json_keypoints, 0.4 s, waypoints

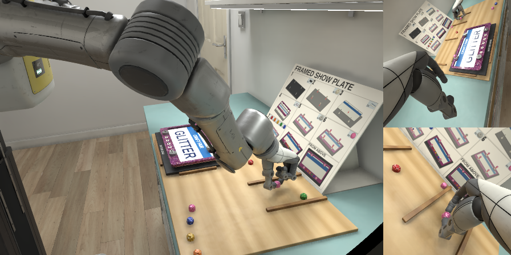R 701 -239 27, 1 0 -100, 94 35 1, 3, tips 18 37 122, 19 66 123, 7 47 70, -11 45 62. L 431 386 211, 0 0 -100, -71 71 0, 18, tips 16 -27 122, 17 -75 124, 7 -47 80, -11 -43 72. Base. Camera 364 -862 500, 17 91 -39, 98 -21 -7
{"right": {"points": [700.1, -238.6, 147.1, 690.7, -242.8, 27.0, 712.2, -234.8, 27.2], "thumb": [17.5, 37.4, 121.7], "index": [18.6, 66.1, 122.9], "middle": [7.2, 46.8, 70.3], "ring": [-10.7, 44.9, 61.9]}, "left": {"points": [432.0, 385.8, 331.2, 418.0, 399.4, 211.3, 445.0, 372.6, 211.1], "thumb": [15.7, -26.5, 122.1], "index": [17.4, -74.7, 124.0], "middle": [6.5, -47.0, 80.3], "ring": [-10.7, -43.1, 71.6]}, "base": [0.0, 0.0, 0.000]}

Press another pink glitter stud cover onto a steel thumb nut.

{"right": {"points": [664.4, -177.3, 183.1, 655.9, -180.1, 63.0, 674.7, -173.1, 63.2], "thumb": [17.6, 43.0, 120.0], "index": [19.1, 61.5, 121.0], "middle": [7.2, 47.8, 67.8], "ring": [-10.7, 46.0, 60.4]}, "left": {"points": [431.5, 386.1, 331.3, 417.5, 399.6, 211.4, 444.5, 372.9, 211.2], "thumb": [15.4, -26.7, 122.0], "index": [16.6, -74.4, 123.5], "middle": [6.5, -47.1, 81.0], "ring": [-10.7, -43.1, 71.7]}, "base": [0.0, -0.1, 0.000]}
